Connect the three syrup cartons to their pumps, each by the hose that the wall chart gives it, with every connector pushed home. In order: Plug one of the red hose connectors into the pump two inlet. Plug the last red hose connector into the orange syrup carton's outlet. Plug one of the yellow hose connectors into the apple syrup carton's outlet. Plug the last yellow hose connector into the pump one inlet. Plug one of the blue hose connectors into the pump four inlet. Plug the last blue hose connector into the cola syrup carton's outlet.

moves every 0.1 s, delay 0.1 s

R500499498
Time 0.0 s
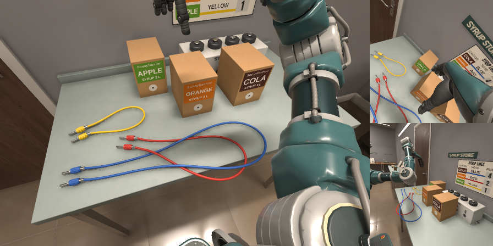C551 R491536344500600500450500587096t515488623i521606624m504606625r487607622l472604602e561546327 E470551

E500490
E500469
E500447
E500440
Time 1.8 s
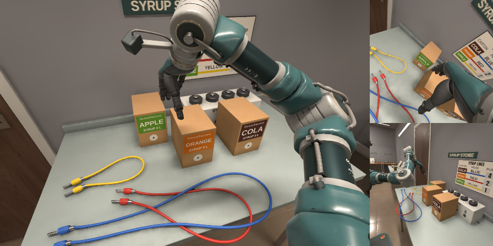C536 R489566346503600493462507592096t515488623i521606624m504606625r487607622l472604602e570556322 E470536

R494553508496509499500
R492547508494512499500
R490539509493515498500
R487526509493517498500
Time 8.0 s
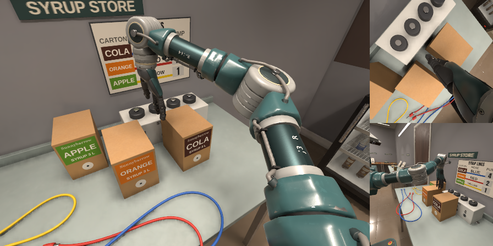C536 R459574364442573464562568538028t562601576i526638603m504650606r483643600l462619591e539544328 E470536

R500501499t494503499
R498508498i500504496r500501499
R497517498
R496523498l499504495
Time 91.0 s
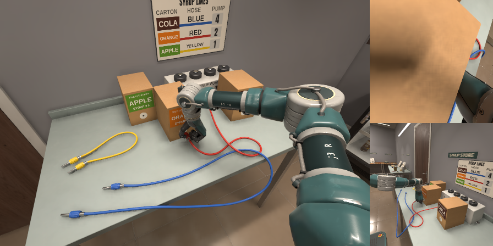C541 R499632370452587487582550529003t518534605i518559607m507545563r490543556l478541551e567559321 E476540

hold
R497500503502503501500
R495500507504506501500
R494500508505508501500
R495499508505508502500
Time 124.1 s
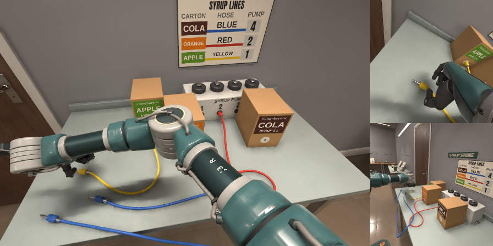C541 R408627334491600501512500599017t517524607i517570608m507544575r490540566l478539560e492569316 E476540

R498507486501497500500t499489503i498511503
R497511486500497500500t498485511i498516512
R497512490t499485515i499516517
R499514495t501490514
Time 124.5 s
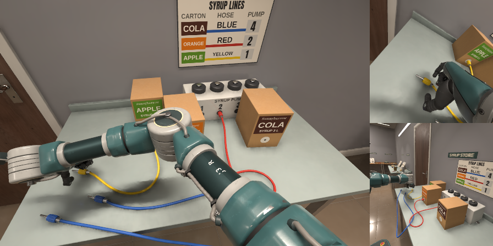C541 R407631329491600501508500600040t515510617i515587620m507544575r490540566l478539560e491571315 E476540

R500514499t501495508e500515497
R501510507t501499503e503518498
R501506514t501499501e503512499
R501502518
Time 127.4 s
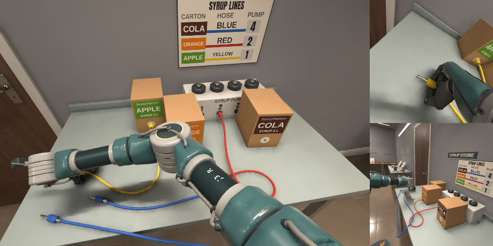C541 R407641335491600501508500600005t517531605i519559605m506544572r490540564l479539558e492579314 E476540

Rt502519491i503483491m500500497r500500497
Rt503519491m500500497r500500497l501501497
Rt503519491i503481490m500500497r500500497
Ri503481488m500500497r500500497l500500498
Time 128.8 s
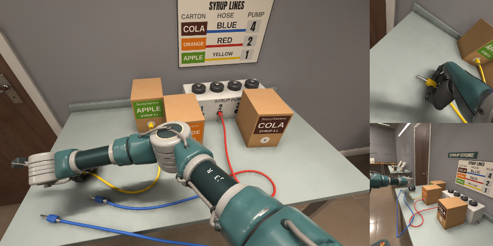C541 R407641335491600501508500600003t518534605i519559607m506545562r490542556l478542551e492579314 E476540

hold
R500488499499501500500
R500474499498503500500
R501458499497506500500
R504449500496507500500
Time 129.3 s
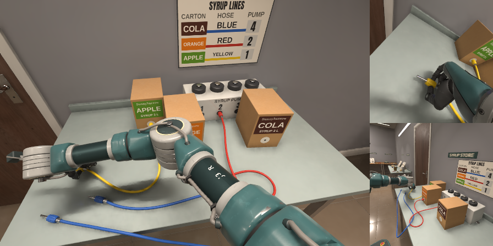C541 R407632335491600498513503599003t518534606i519559607m506545562r490542556l478542551e492574315 E476540

R510446499494508501500
R519450498493510501500e513469510
R533461496492511501500e523476514
R545472493491511501500e536477518
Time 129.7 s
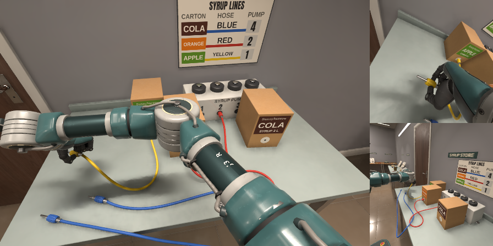C541 R415612334489599491526512596003t518534606i519559607m506545562r490542556l478542551e498563319 E476540

R552486492491510502500
R554495492491509502500
R554501491491509502500
R554502491492509502500
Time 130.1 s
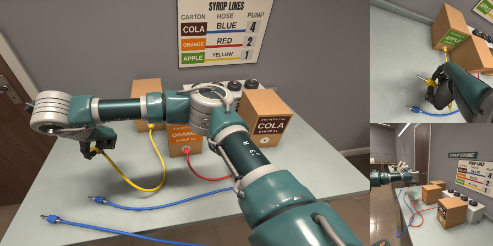C541 R437608331483597481538525589003t518534606i519559607m506545562r490542556l478542551e518561326 E476540

R555504492492509502500
R556505494492509503500
R557504497492510503500
R557503499493510503500
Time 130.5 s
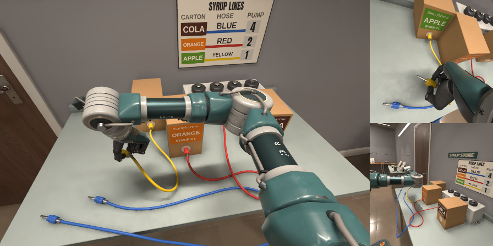C541 R460609328475593473548536580003t518534606i519559607m506545562r490542556l478542551e541565327 E476540

R556501502494510503500
R556501504494510503500
R556501506494511503500
R557501507495511503500
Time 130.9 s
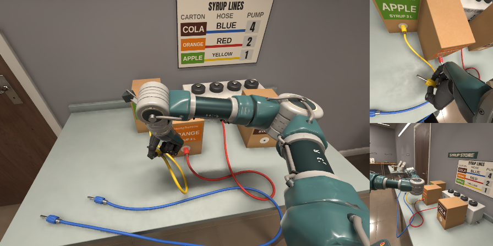C541 R483609330466589470557545568003t518534606i519559607m506545562r490542556l478542551e567567321 E476540

R556500509496511503500
R555499509496511503500
R554498509496512503500
R554498509496511503500
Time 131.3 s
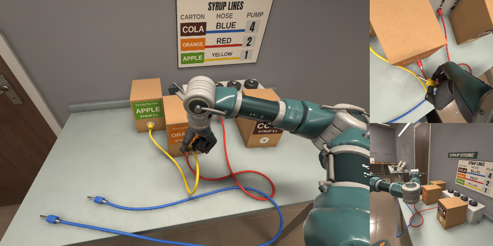C541 R506609335456585472565552555003t518534606i519559607m506545562r490542556l478542551e588565308 E476540

R554498509496511504500
R553499512496512504500
R548501521496514505500t501518490i505480486r500501500
R538502532497515506500
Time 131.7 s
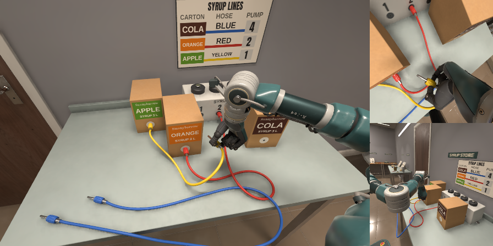C541 R528609342445580475570560539003t518534606i518559607m506545562r490542556l478542551e602563294 E476540

R518502543497515506500
R499501550497515505500
R485503552498513505500e476497531
R480507549499512505500e473492531
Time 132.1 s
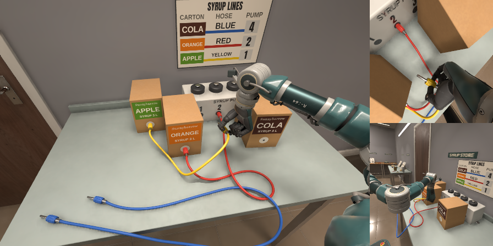C541 R530610362434574484571568521003t518533606i518559607m506545562r490543556l478542551e597563300 E476540

R480515544500511505500
R481527538499510506500
R486538525499507506500
R490543511500505504500
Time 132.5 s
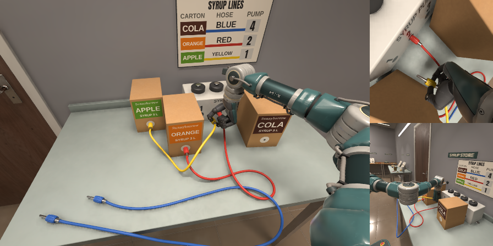C541 R523620378427568492567574510003t518533606i518559607m506545562r490543556l478542551e587564309 E476540

R491536499501504501500
R490525494501503499500
R492512494
hold
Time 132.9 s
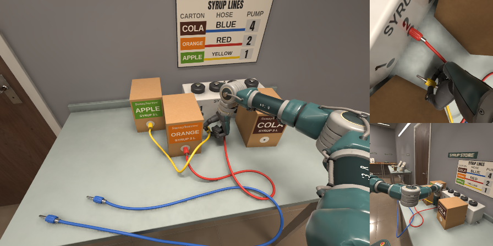C541 R520631378426567495567574508003t518533606i518559607m506545562r490543556l478542551e586568310 E476540

hold
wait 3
R498499499
hold
hold
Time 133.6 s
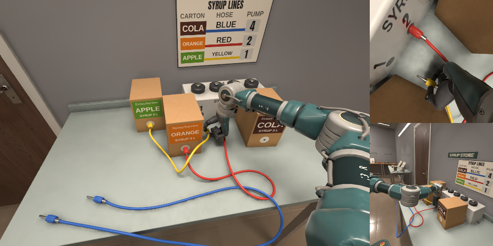C541 R520631378426567495567574508003t518533606i518559607m506545562r490543556l478542551e585568310 E476540

hold
R497498508501500501500
R495498518
R494499525
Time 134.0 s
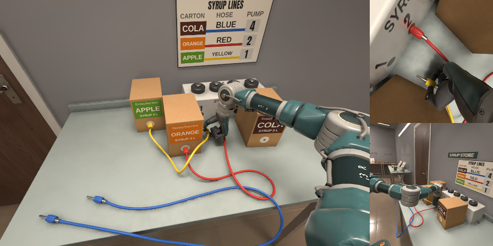C541 R519631381425567496566575508003t518533606i518559607m506545562r490543556l478542551e582569312 E476540

R495499526501499500500
R496499521
R496498515
R497498511
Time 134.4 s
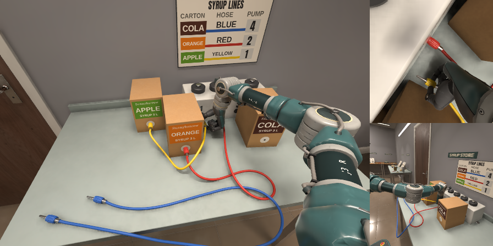C541 R517631391425566495566575509003t518533606i518559607m506545562r490543556l478542551e574570317 E476540

R498498510
R498499509501501499500t501517490i505479485
R497499507
R498499504
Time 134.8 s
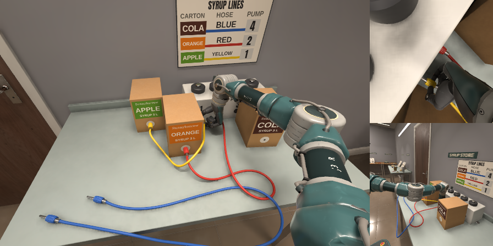C541 R516631396426567496566574510003t518533606i518559607m506545562r490543556l478542551e570570319 E476540

hold
hold
hold
R498499500501501500500
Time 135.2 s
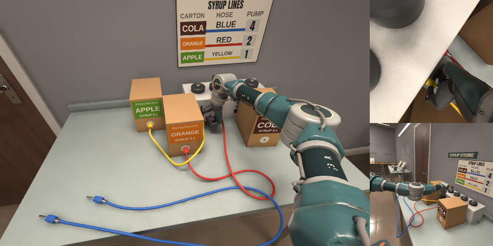C541 R516631397426567496566574509003t518534606i518559607m506545562r490543556l478542551e569570319 E476540

R498499504502504500500
R497500507502506500500
R497500508503508500500
R497499509503507501500
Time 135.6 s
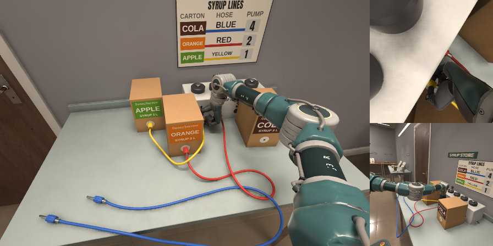C541 R515631400426567504567574506003t516534605i518559607m506545562r490543556l478542551e569570320 E476540

R497499510502504501500
R497499509501502500500
R496499510
R496499511
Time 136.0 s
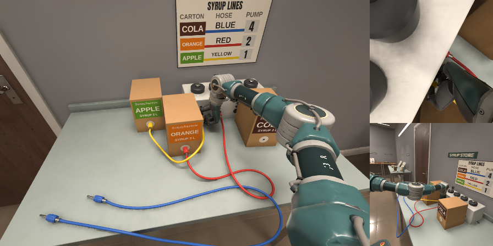C541 R515631403426567508567574504003t514534605i518559607m506545562r490543556l478542551e566571322 E476540

R496499512t505518489i504480487
R496499510
hold
hold
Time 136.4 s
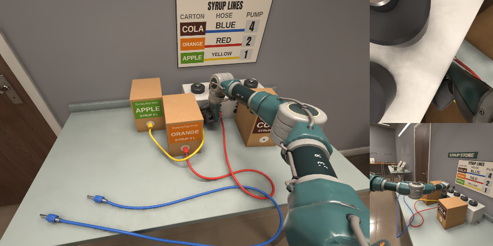C541 R515631405426567508567574504003t515534605i519560607m506545562r490543556l478542551e564571323 E476540

R498499499500498500500
R499499495500495500500
R499499493499494500500
R499499492499496500500
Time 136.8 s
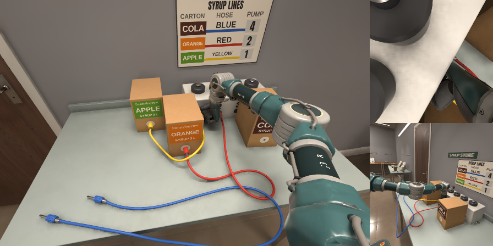C541 R515631403426567505567574506003t517534605i519560607m506545562r490543556l478542551e565570321 E476540

R499499493499497500500
hold
R499499494
hold
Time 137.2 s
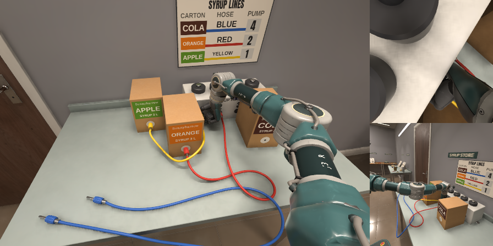C541 R516631402425567503567574507003t518534605i519560607m506545562r490543556l478542551e566570320 E476540

Rt501514492i502484491
R499499496t500505498i501494498
R499499498t500499500i499500500
Ri499501500
R500499497t500498500
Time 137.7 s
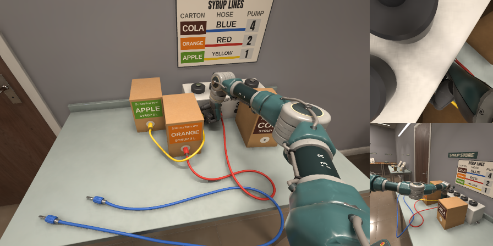C541 R515631402426567502567574507005t518533606i519562608m506545562r490543556l478542551e565570321 E476540

R507492495t499497500i500501499
R515482493t499494501i500505499m500500502r500499501l500499501
R517466493t499492501i499508499m500499506r500498504l501498503
R514455494500500501500t499495500m500498507l501498505
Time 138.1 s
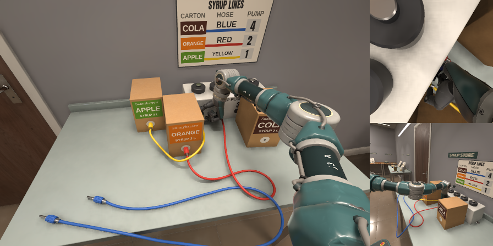C541 R520623401425567503567574507013t518527607i519566607m506544565r490542557l478541552e570567319 E476540

R507448497499500501500i498503501m500499507r500499507l500500504
R501446499499500501500m500500506l500500503
R499445500r500500504
R500445499500500501500r500500502l500500502
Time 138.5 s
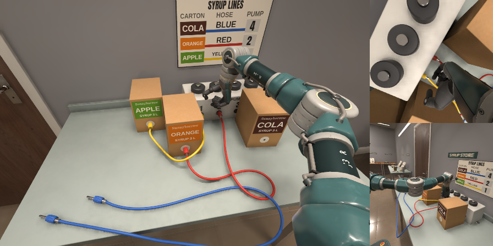C541 R522601401425566502566575507017t517524606i517570608m506543573r490541564l478540557e571559319 E476540

R500444498m500500501r500500502l500500502
R501445496499500502500
R508448494499501503500m500500501
R518452491499501505500l501500501
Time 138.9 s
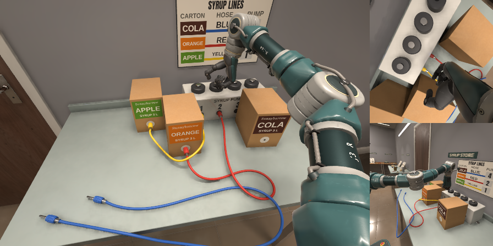C541 R524578400423563502563577505017t517524606i517570608m506543574r490541566l478540559e569550320 E476540

R532462488498502508500
R542473486497502510500l500499501
R549485485498502511500
R551494484498502511500
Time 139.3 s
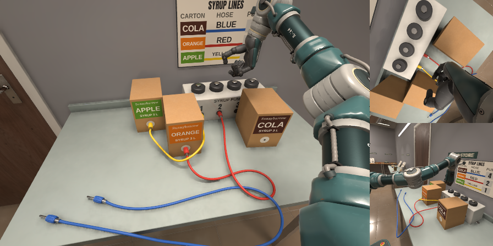C541 R540566395415553503553585501017t517524606i517570608m506543574r490541566l478539560e577548315 E476540

R550499484498502511500
R546499485499502511500
R536499487499501509500
R526498490499501506500
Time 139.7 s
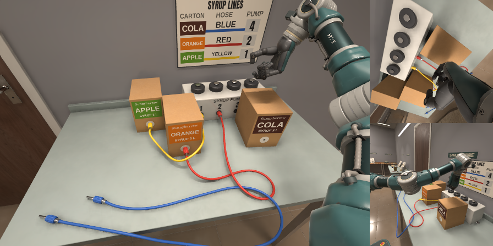C541 R559565390408539504539592498017t517524606i517570608m506543574r490541566l478539560e586550309 E476540

R512498495
hold
hold
hold
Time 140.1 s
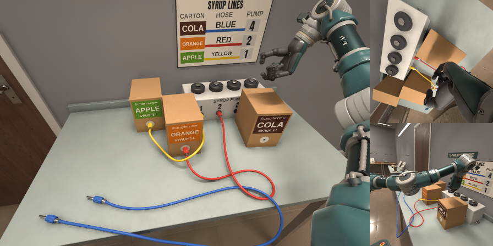C541 R562564389407537505537593497017t517524606i517570608m506543574r490541566l478539560e587550309 E476540

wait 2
R499500497
hold
R499499497
R499499497
hold
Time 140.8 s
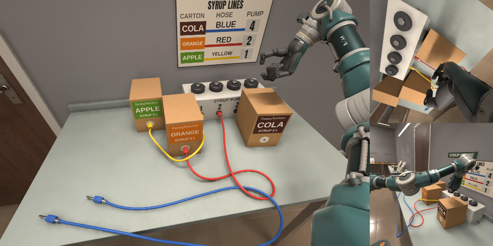C541 R563565389407537505537593497017t517524606i517570608m506543574r490541566l478539560e587550308 E476540

hold
B500498501
B499492503
B497483506
B495474508
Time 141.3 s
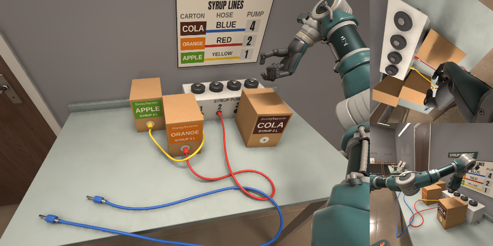C541 R563564389407537505537593497017t517524606i517570608m506543574r490541566l478539560e589550309 E476540

B494466510
B493461512
B493458514
B493459514
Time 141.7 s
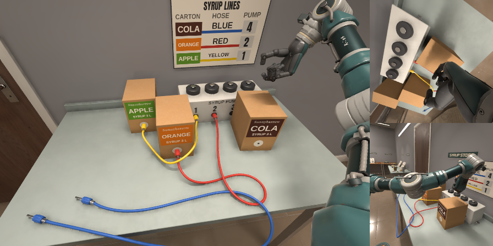C541 R563565389407537505537593497017t517524606i517570608m506543574r490541566l478539560e589550309 E476540

B493461513
B494465511
B495470509
B496478507
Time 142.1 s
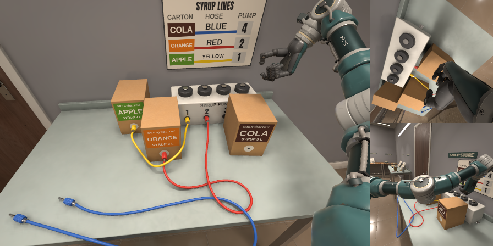C541 R562565389407537505537593497017t517524606i517570608m506543574r490541566l478539560e588550309 E476540

B498486505
hold
hold
hold
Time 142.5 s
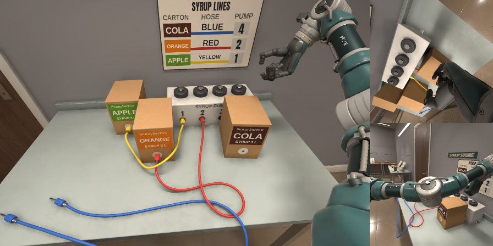C541 R562565389407537505537593497017t517524606i517570608m506543574r490541566l478539560e587550308 E476540

hold
hold
hold
hold
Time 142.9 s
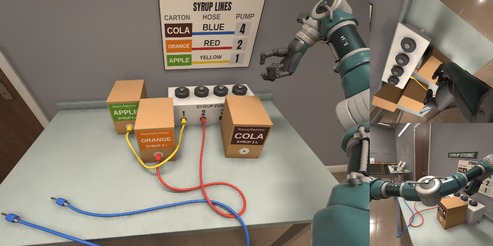C541 R563565389407537505537593497017t517524606i517570608m506543574r490541566l478539560e587550308 E476540

hold
Rt501500501i500501500
Rt518510503i499513506m499500510r500500502
Rt540528499i500534509m498517538r499502524l501498507
Rt547547487i503561496m497565550r495535552l495514535
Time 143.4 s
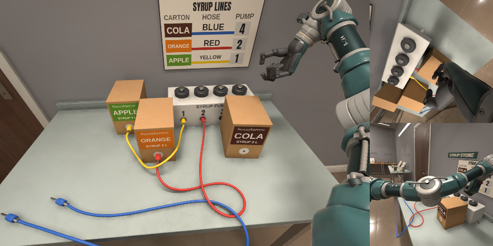C541 R562565389407537505537593497016t526528609i516577612m506543580r490540567l478539560e587550308 E476540

Rt533558472i509558485m499599524r492588540l485554542
Rt503557465i508538481m500593490r493596511l480581519
Rt491537475i507513490r497568484l484568495
Rt485519488i504505495r500525484l492537481
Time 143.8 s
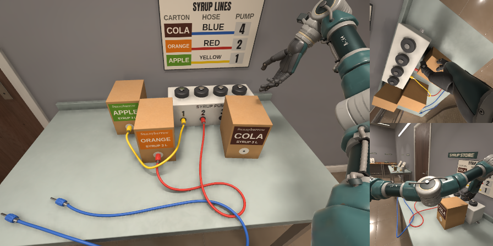C541 R562565389407537505537593497032t568594579i524640600m504643611r482627612l462601601e587550308 E476540

Rm500505495r500509492l500511490
R499502498t495501501i501502498r500505495l501505495
R498511498
R498520499501499500500r500503497
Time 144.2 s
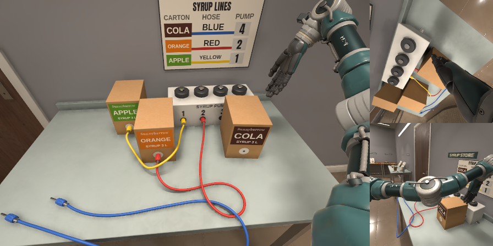C541 R562565389407537505537593497029t555604574i527643597m504653602r482643599l460622586e588551308 E476540

R498526499
R498527499501499500500t501500500
R499526498
R498522497
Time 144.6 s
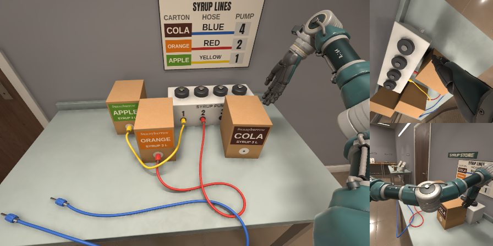C541 R562577389407537504537593499029t556604574i527643597m504653602r482645597l460623585e591556306 E476540

R495516497
R490509498
R486503498500499499500
R483500498500497499500
